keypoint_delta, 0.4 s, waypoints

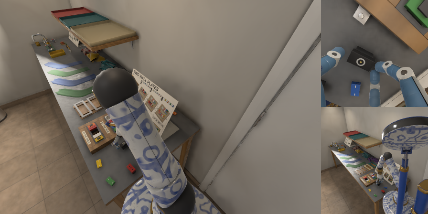R -187 699 442, -1 100 0, 68 0 73, 40, tips 0 -65 147, 8 5 147, -8 5 147. Base. Head -39 45. Camera 743, 0 70 71, 100 0 0

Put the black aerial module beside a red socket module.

R498507498503500503497500497t500500500i500500500m500499500 B500500500
